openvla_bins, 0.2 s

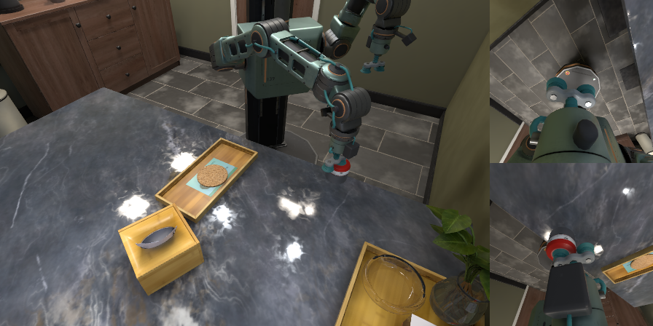R 247 5 768, 2 74 68, -84 38 -38, 0. L 410 -298 891, 2 73 68, -97 17 -15, 40. Camera 646, -2 -73 -68

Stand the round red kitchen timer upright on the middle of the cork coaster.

97 125 132 128 128 128 0 128 128 128 128 128 128 255
